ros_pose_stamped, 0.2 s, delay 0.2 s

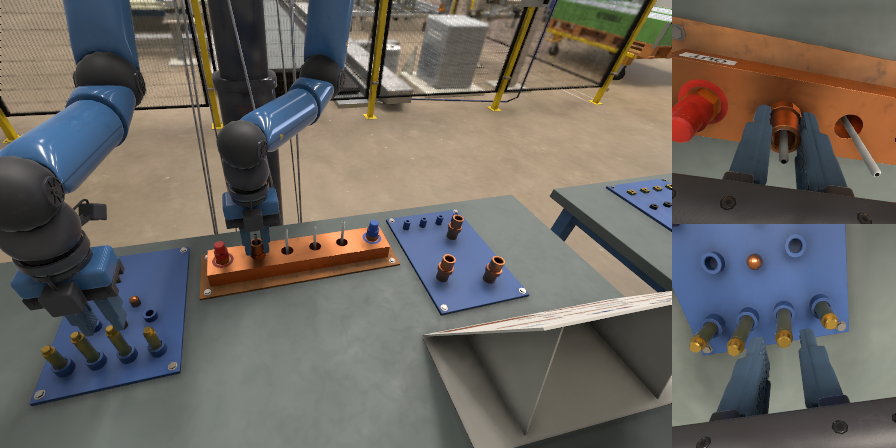R 570 -247 104, 0 0 -100, -1 100 0, 28. L 411 -23 58, 0 0 -100, -1 100 0, 24. Base. Camera 912 -15 539, -72 22 -65, 25 97 5
right_pose: {position: {x: 0.5695, y: -0.2468, z: 0.1038}, orientation: {x: 0.006, y: -1.000, z: -0.002, w: 0.001}}
right_gripper: {position: 0.0277}
left_pose: {position: {x: 0.4112, y: -0.0234, z: 0.0581}, orientation: {x: 0.006, y: -1.000, z: 0.000, w: 0.001}}
left_gripper: {position: 0.0239}
base: {forward: 0.0000, left: 0.0000, turn_left: 0.000}

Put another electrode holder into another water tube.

right_pose: {position: {x: 0.5696, y: -0.2468, z: 0.1036}, orientation: {x: 0.006, y: -1.000, z: -0.002, w: 0.001}}
left_pose: {position: {x: 0.4113, y: -0.0234, z: 0.0578}, orientation: {x: 0.006, y: -1.000, z: 0.000, w: 0.000}}
left_gripper: {position: 0.0380}
